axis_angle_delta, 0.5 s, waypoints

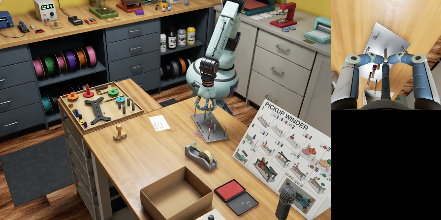R 40 -466 870, 0 0 -100, 71 70 1, 11, tips 0 -13 132, 12 6 132, -12 6 132. Base. Camera 546 -1802 1824, -40 72 -56, 87 49 1

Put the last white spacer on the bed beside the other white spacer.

position: 0.0 0.0 -0.8; gripper: 0.0; thumb: 0.0 0.2 -0.1; index: -0.4 -0.2 -0.3; middle: 0.4 -0.1 -0.2
base: 0.0 0.0 0.0
